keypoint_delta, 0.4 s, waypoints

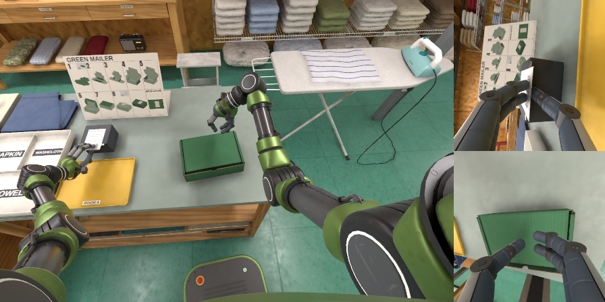R -31 690 539, -24 97 -5, 95 24 20, 12, tips 0 -15 145, 12 14 146, -12 14 146. L -587 773 497, 27 21 94, 1 97 -22, 0, tips 0 7 146, 12 -8 147, -12 -10 147. Base. Camera 850, 0 85 53, 100 0 0

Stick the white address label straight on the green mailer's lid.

R500500501495500499504502500t500500500i500501500m500500500 L502496475500504499500496501t500477486i500517491m500521491 B500500500
